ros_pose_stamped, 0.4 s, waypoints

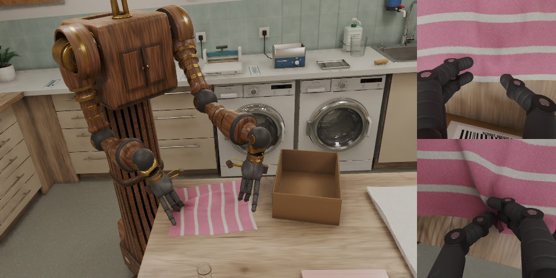R 451 -134 22, 15 33 -93, 90 -44 -1, 0, tips 0 4 144, 23 10 147, 0 22 150, -23 102 130. L 619 71 42, -14 -18 -97, -69 72 -3, 38, tips 0 29 145, 23 -27 147, 0 -27 147, -23 -102 129. Camera 1355 -665 827, -69 55 -47, 65 75 -9
right_pose: {position: {x: 0.4509, y: -0.1344, z: 0.0219}, orientation: {x: -0.834, y: -0.519, z: -0.153, w: 0.103}}
right_gripper: {position: 0.0000}
right_thumb: {thumb_x: 0.0000, thumb_y: 0.0044, thumb_z: 0.1441}
right_index: {index_x: 0.0230, index_y: 0.0102, index_z: 0.1465}
right_middle: {middle_x: 0.0000, middle_y: 0.0217, middle_z: 0.1504}
right_ring: {ring_x: -0.0230, ring_y: 0.1018, ring_z: 0.1299}
left_pose: {position: {x: 0.6185, y: 0.0712, z: 0.0415}, orientation: {x: 0.370, y: -0.922, z: 0.057, w: 0.102}}
left_gripper: {position: 0.0381}
left_thumb: {thumb_x: 0.0000, thumb_y: 0.0289, thumb_z: 0.1451}
left_index: {index_x: 0.0230, index_y: -0.0269, index_z: 0.1466}
left_middle: {middle_x: 0.0000, middle_y: -0.0268, middle_z: 0.1466}
left_ring: {ring_x: -0.0230, ring_y: -0.1022, ring_z: 0.1293}

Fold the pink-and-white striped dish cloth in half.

right_pose: {position: {x: 0.4484, y: -0.1332, z: 0.0174}, orientation: {x: -0.835, y: -0.519, z: -0.148, w: 0.108}}
right_thumb: {thumb_x: 0.0000, thumb_y: 0.0055, thumb_z: 0.1427}
right_index: {index_x: 0.0230, index_y: 0.0098, index_z: 0.1462}
right_middle: {middle_x: 0.0000, middle_y: 0.0136, middle_z: 0.1491}
right_ring: {ring_x: -0.0230, ring_y: 0.1052, ring_z: 0.1264}
left_pose: {position: {x: 0.6184, y: 0.0711, z: 0.0309}, orientation: {x: 0.409, y: -0.902, z: 0.071, w: 0.120}}
left_gripper: {position: 0.0382}
left_thumb: {thumb_x: 0.0000, thumb_y: 0.0295, thumb_z: 0.1449}
left_index: {index_x: 0.0230, index_y: -0.0270, index_z: 0.1465}
left_middle: {middle_x: 0.0000, middle_y: -0.0269, middle_z: 0.1465}
left_ring: {ring_x: -0.0230, ring_y: -0.1022, ring_z: 0.1294}
